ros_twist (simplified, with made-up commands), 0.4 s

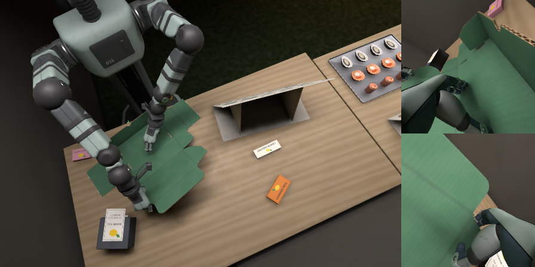R 651 -189 882, -19 3 -98, 96 -18 -19, 34, tips 14 15 91, 14 65 92, 3 57 106, -8 34 55. L 421 -66 793, 2 -2 -100, -49 87 -3, 81, tips 13 10 102, 18 -89 104, 3 -90 105, -11 -90 102. Base. Camera 850 -12 1732, -33 15 -93, 54 84 -6

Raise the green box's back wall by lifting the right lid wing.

right_twist: {linear: {x: -0.023, y: -0.005, z: 0.029}, angular: {x: 0.00, y: 0.00, z: 0.03}}
right_gripper: {position: 0.033}
right_thumb: {thumb_x: 0.000, thumb_y: 0.000, thumb_z: 0.000}
right_index: {index_x: 0.000, index_y: 0.000, index_z: 0.000}
right_middle: {middle_x: 0.000, middle_y: 0.000, middle_z: 0.000}
right_ring: {ring_x: 0.000, ring_y: 0.000, ring_z: 0.000}
left_twist: {linear: {x: 0.000, y: 0.000, z: 0.000}, angular: {x: 0.00, y: 0.00, z: 0.00}}
left_gripper: {position: 0.072}
left_thumb: {thumb_x: 0.000, thumb_y: 0.000, thumb_z: 0.000}
left_index: {index_x: 0.000, index_y: 0.000, index_z: 0.000}
left_middle: {middle_x: 0.000, middle_y: 0.000, middle_z: 0.000}
left_ring: {ring_x: 0.000, ring_y: 0.000, ring_z: 0.000}
cmd_vel: {linear: {x: 0.000, y: 0.000}, angular: {z: 0.000}}
